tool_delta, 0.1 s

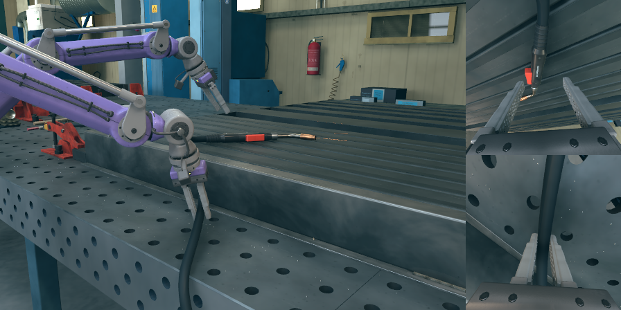R -74 369 942, 21 95 22, -98 20 7, 19. L -38 160 1397, 49 83 25, -43 -1 90, 70. Camera 420, 0 23 97, 100 -1 0

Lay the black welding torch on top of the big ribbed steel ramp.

R501502501500500500481 L500500501
